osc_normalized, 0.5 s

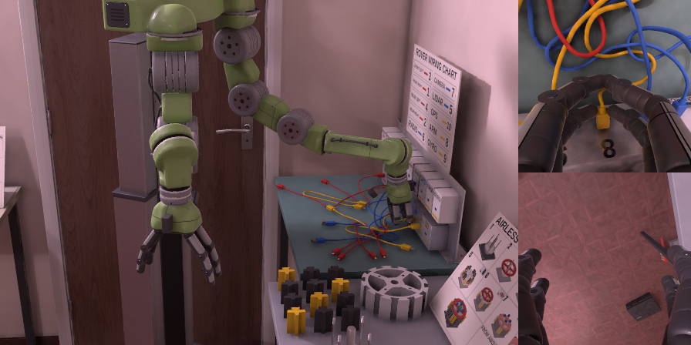R 296 -618 265, 0 0 -100, 100 7 0, 126, tips 18 -74 147, 18 74 147, -18 74 147, -18 -74 147. L 605 245 46, 9 27 -96, -46 87 20, 0, tips 19 4 147, 18 -5 147, -18 -14 146, -18 11 145. Base. Camera 848 -1629 918, -33 87 -37, 93 36 1

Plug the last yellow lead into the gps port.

[-0.002, -0.001, 0.000, 0.000, 0.000, 0.000, -1.00, 0.000, 0.000, 0.000, 0.000, 0.000, 0.000, 0.000, 0.000, 0.000, 0.000, 0.000, 0.000, 0.032, 0.018, 0.002, 0.004, -0.007, 0.011, 1.00, 0.000, 0.000, 0.000, 0.000, 0.000, 0.000, 0.000, 0.000, 0.000, 0.000, 0.000, 0.000, 0.000, 0.000, 0.000]
